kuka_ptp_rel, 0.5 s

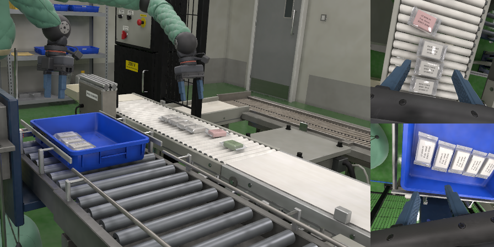R joints 113 0 -129 111 -88 55 -12, 608 138 174, 16 -12 -98, 89 44 9, 47. L joints 28 86 -46 105 75 -57 22, 657 665 130, 30 -1 -95, 1 -100 1, 77. Torso joints 778. Camera 1888 -350 481, -75 60 -28, 61 79 6

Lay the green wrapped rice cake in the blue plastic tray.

R: PTP_REL {A1 -1.94, A2 -5.14, A3 -0.88, A4 1.16, A5 -2.22, A6 2.20, A7 26.85}
L: PTP_REL {A1 6.50, A2 -13.46, A3 -0.13, A4 -13.21, A5 -6.36, A6 -0.72, A7 -4.21}
